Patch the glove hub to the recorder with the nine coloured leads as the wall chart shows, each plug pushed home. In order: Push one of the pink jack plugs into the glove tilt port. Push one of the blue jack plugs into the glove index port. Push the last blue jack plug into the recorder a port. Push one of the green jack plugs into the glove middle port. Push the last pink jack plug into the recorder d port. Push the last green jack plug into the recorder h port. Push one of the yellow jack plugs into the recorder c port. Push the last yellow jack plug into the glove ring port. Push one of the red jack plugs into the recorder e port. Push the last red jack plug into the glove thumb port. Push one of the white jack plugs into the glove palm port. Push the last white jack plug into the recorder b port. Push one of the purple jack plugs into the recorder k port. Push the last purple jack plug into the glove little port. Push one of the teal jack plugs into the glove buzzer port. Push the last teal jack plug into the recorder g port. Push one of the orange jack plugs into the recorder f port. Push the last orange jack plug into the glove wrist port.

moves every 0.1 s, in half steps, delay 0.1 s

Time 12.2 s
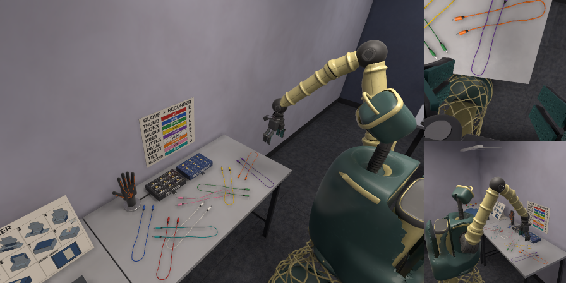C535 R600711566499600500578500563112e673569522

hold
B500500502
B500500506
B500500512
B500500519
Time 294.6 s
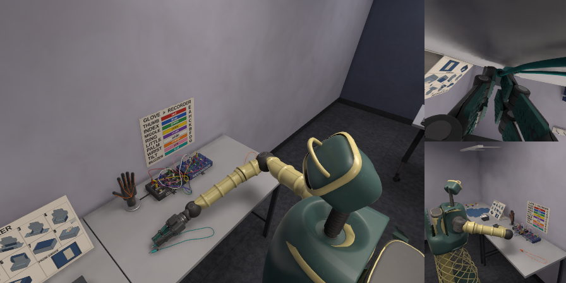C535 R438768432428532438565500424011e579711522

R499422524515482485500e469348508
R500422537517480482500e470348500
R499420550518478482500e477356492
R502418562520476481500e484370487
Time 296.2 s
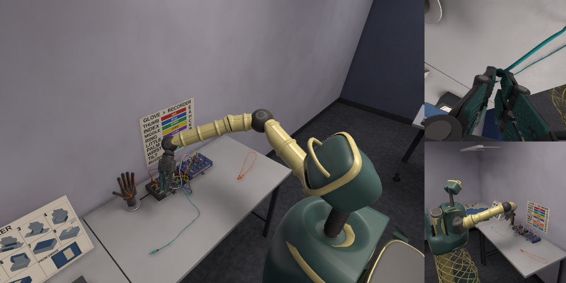C535 R443733487491590457598501483011e562646509

R514504576531476496500e485480485
R515506578532474498500e490480487
R514506576530474499500e495484489
R514506576530474500500e499484492
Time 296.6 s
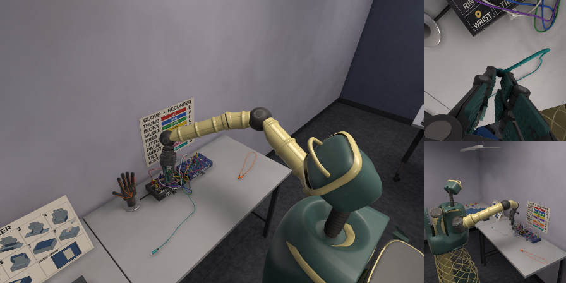C535 R447734505500598479600501504011e560642507

R515506578531476502500e505482496
R517506577529476503500e510482498
R517508577530474505500e513484501
R516516571531474507500e517486504
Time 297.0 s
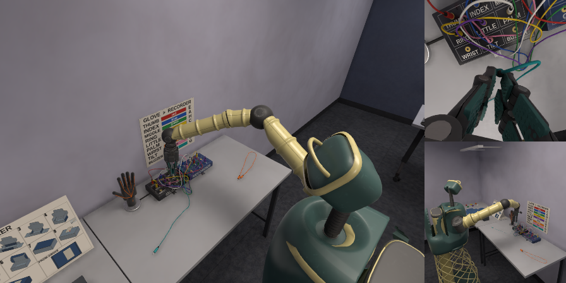C535 R450735521500600498598500520011e563639507

R515530559529474508500
R514546544527476508500
R511562526525478509500
R507574512523480510500e499506503
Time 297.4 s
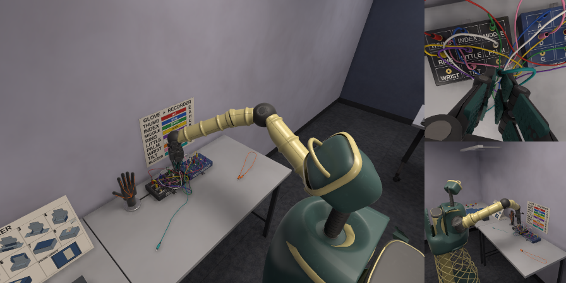C535 R453743532492598518593500537011e565637507

R506574504516486507500e493518505
R504564500506494504500e489524505
R502546499e490520502
R499526498e494512500
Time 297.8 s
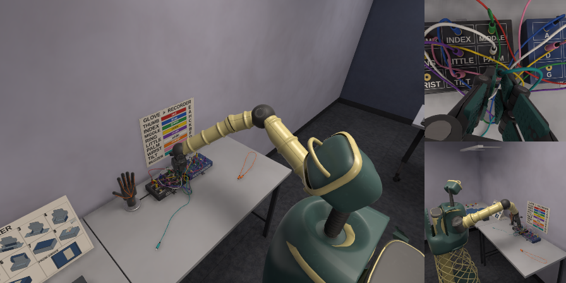C535 R454758534486595527589500545011e563641508

R498510496e496508502
hold
hold
hold
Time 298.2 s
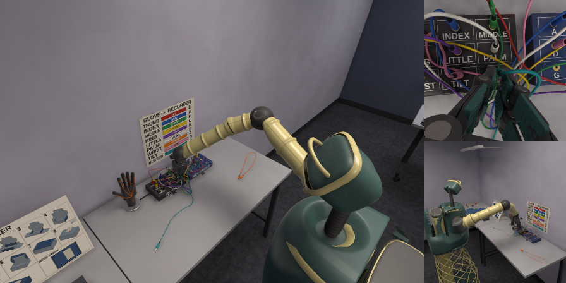C535 R453760533486595527589500545011e563642508

R495504498
R492512497
R494514496
R499510498
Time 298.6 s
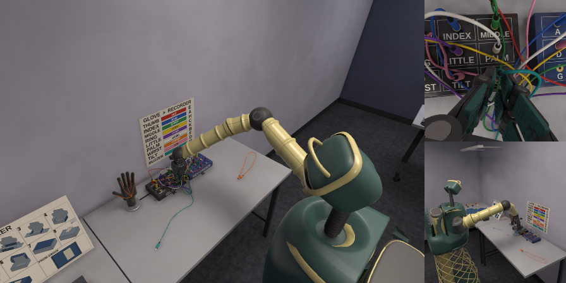C535 R452763533486595526589500545011e561644508

R508504503
R516502507
R521500509
R524500512
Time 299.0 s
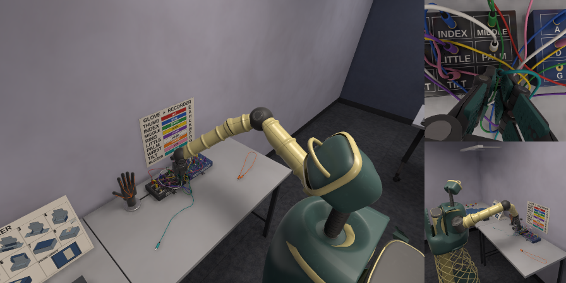C535 R455763534486595527589500545011e563643509

R527498513
R524498512e524496512
R514498507
R504498500
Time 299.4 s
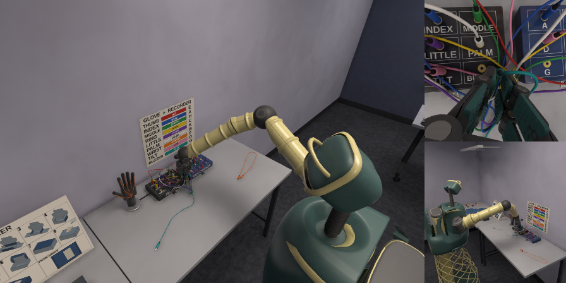C535 R460763537486595526589501545011e567642511

R494486496
R490474496
R480460498
R470452501e490492491
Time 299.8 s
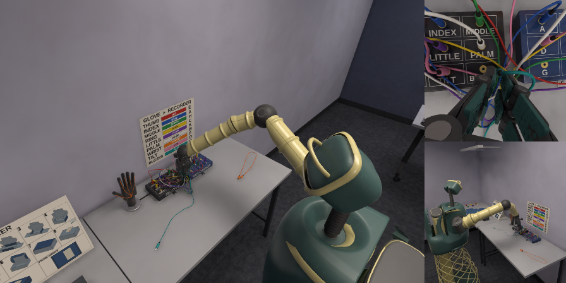C535 R458758536486595526589501545011e567640509

R465454504e488496492
R468464502e488498492
R482480503
R496494502
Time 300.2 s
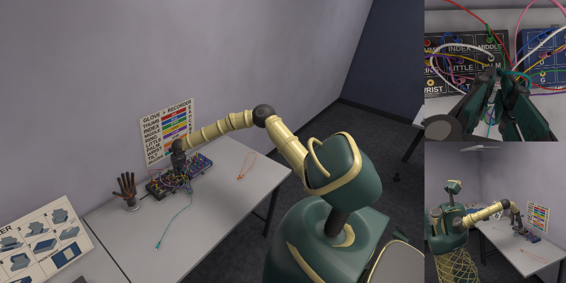C535 R451750537486595526589500545011e564639508

hold
hold
R507512486
R513528475
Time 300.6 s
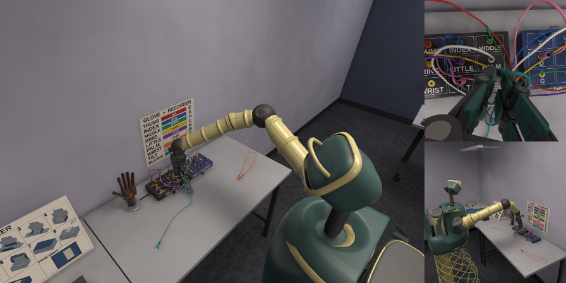C535 R453752535486595526589500545011e564639508

R509540481
R503542492e491520504
R499532498
R500516500500498500500
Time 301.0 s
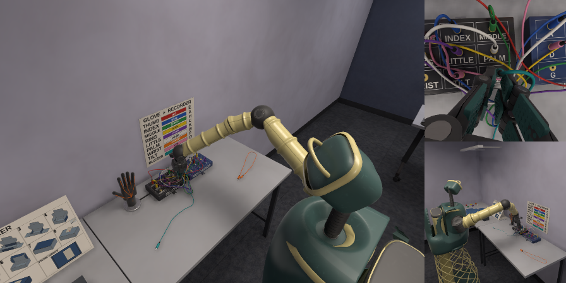C535 R453759533486595526589500545011e563642508

hold
hold
hold
hold
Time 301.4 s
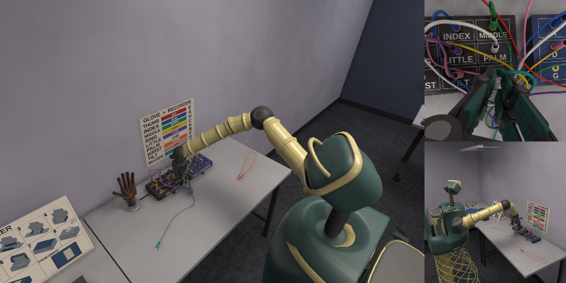C535 R453760533486595526589500546011e563642508

R500506500
R499512498
R497514499
R498512501
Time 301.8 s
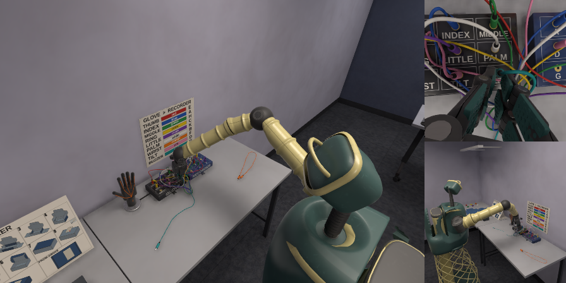C535 R453762533486595526589500546011e562643508

R502510499
R502510499
R500508500
R499506498
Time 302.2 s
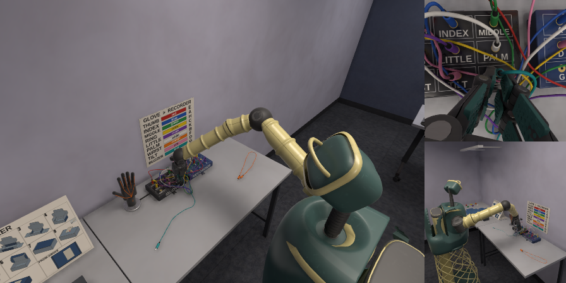C535 R453764533486595527589500546011e561644508

hold
hold
hold
hold
R500508500
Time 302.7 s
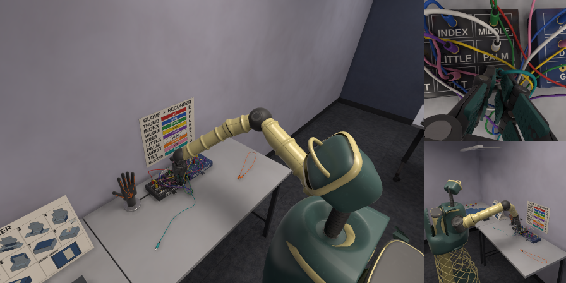C535 R453764533486595527589500546011e561644508

R500516500
R500520500e497514503
R500520500e497514503
R500522500e497516503
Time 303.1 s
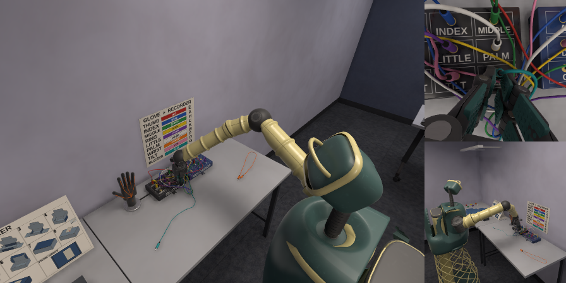C535 R453767533486595527589500546011e560645508

R500520500e497514503
R500518500e497514503
R500516500e500514504
R500506500e502508504
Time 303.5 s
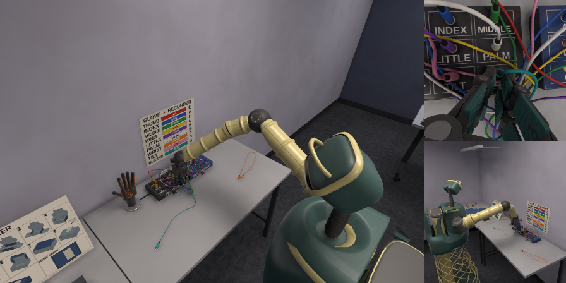C535 R453767533485595528589500546011e560646508

R500498500e504504505
R500496500
hold
hold
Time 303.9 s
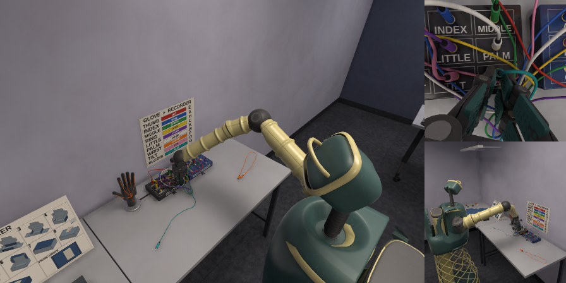C535 R453767533486595526589500546011e561646508

R499496498500500500514
R499496498500500500511
R500498500
hold
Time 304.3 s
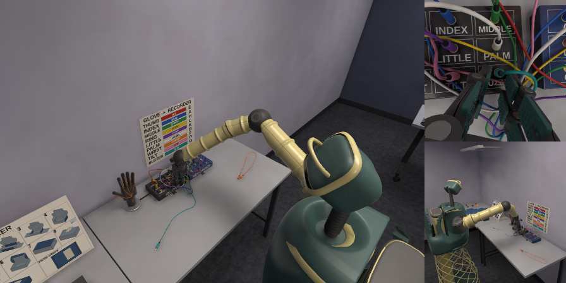C535 R453766533486595526589500546022e561646508

R500494500
R500480500
R500458500
R499436498e516468498
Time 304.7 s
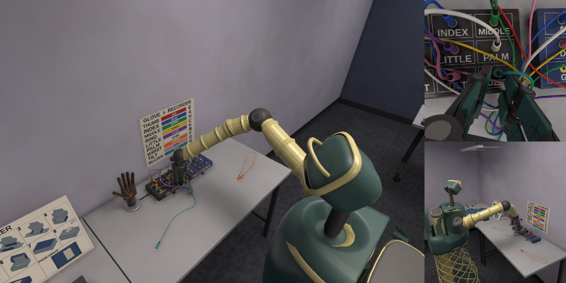C535 R453762534486595526589500546022e562643508

R499422498499502498500e521464498
R499414498495504498500e521466498
R495420489487506495512e514478498
R494436474478510489500e503498501
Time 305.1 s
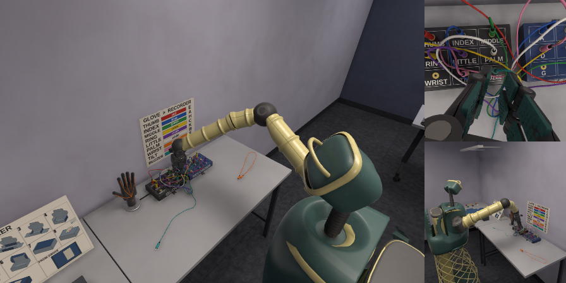C535 R453744532489597522590501543023e566636507

R491458458471514486500
R490480439469516487500
R490492422467516488500
R491492415467516488500e482526499
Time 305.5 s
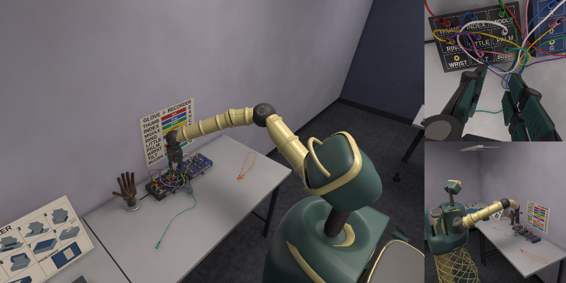C535 R451737517500600497595500531034e563638507

R491492415468516490500e486526502
R490496413466516490500e486528503
R490496413465518493500e490530506
R490498413465518493500e495534509
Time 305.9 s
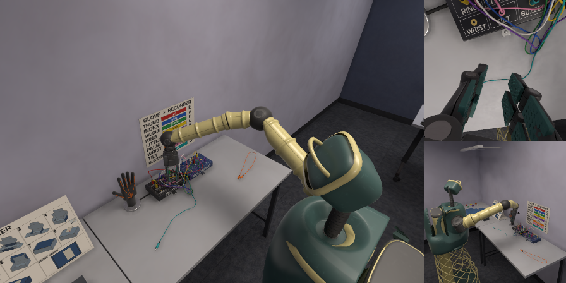C535 R450736501505597475598500520034e561644507

R491496415465516493516
R491496415464516496500
R493498414464516497500
R494498416464516497500e510544520
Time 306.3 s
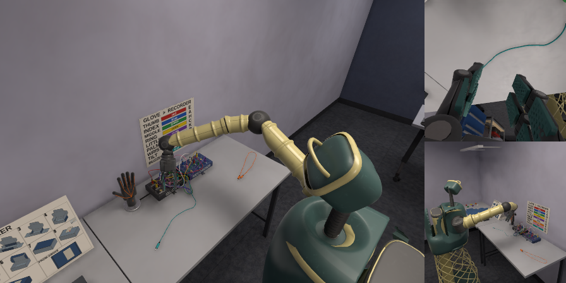C535 R448735480503585448600500507050e560650509

R494502416462518498500
R494510418463518500500
R495526415464516502500
R497544415464516502500
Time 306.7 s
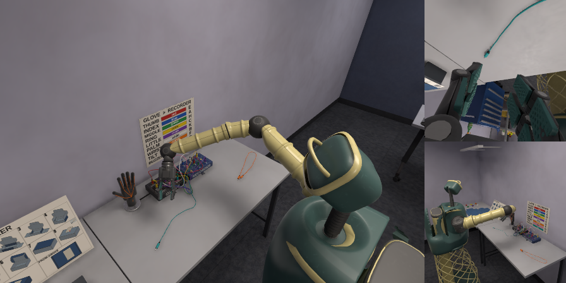C535 R447737464497571429600500496050e562661514

R497560419465516504500e516594524
R497570419465518504500e515610522
R498576423466518506500
R500578431466516507500
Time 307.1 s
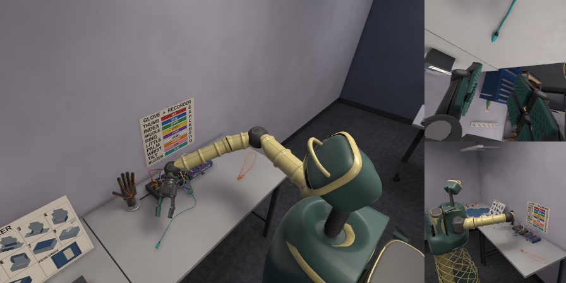C535 R446751446486551415599500484050e565682518

R501576444468516507500
R501572461470514506500
R502558478478510505500e521596498
R503542490490506502500
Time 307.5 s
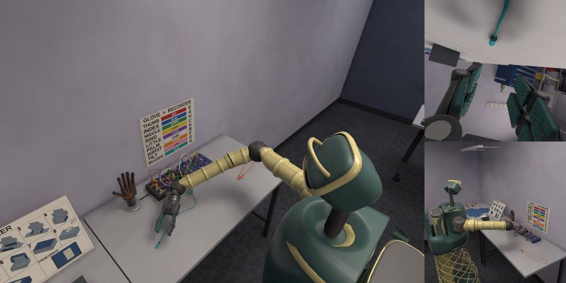C535 R446766438476531408597500475050e568705518

R501522497
R501508497
R501504497
hold
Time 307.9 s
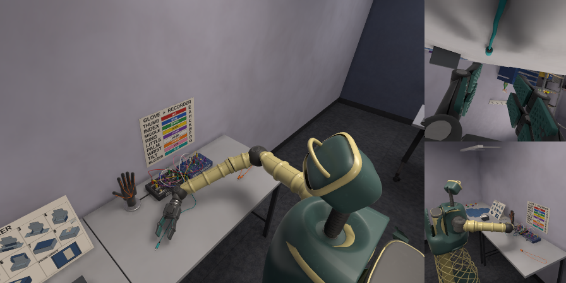C535 R446769437475530408597500474050e569707517

hold
R489508494500502500492
R478518488
R472522485
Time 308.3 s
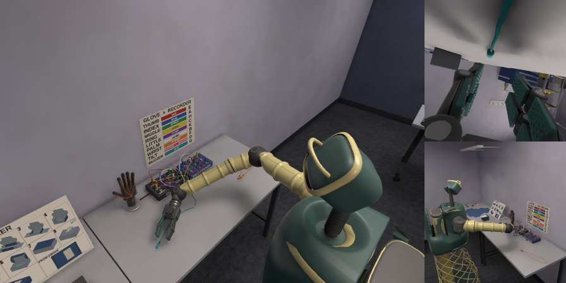C535 R443772436475530408596500473042e566709516

R472522485
R481520484
R489520483
R495516489
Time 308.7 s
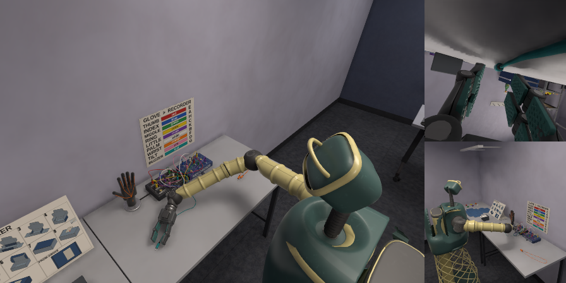C535 R439776433475530408596500474042e561712512

R498510496
R500506500
hold
hold
hold
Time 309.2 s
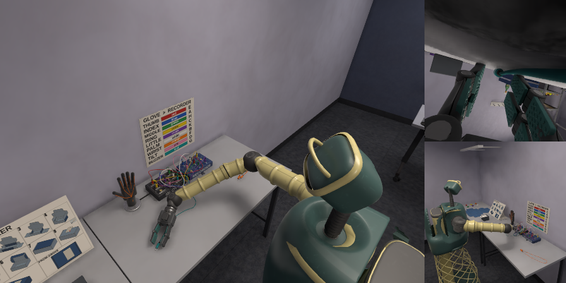C535 R439776432474530408596501473042e561713512

R500504500500500500460
R500504500502500499460
R499504498501500497460
hold
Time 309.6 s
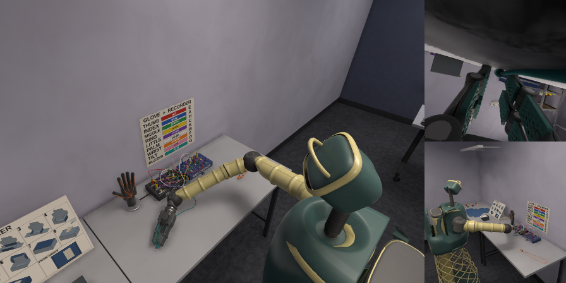C535 R439776432474530408596501473011e561713512

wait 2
R501502497
R501490497
R500474500502500499500e502486506
R500448504506500500500e507458512
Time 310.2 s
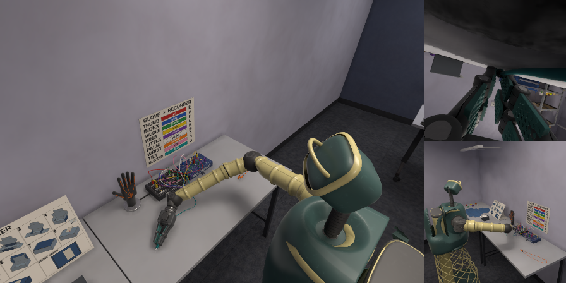C535 R439775432474530408596500473011e562711513

R504426509512496497500e502426514
R505414524519494494500
R508414540525492492500
R514416559526492494500
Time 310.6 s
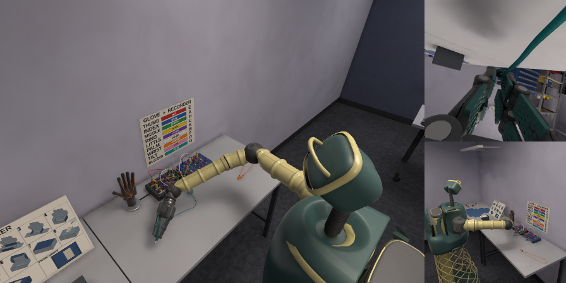C535 R440757438478543413597501476011e562690516

R517422567526492494500e513394505
R517424573524492495500
R517428577524494495500
R520436585526494494500
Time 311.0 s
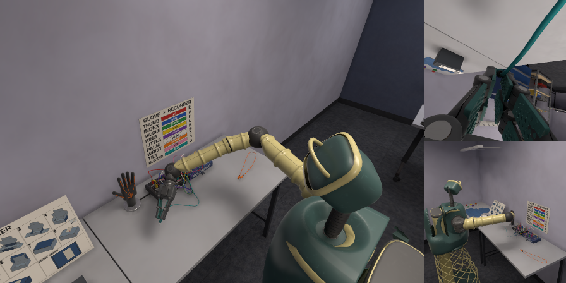C535 R444740453484559421598501481011e566668517

R523446588527492493500e515424494
R524468590528490495500e512440493
R523490592528492495500e510450492
R523500592530492494500e507458491
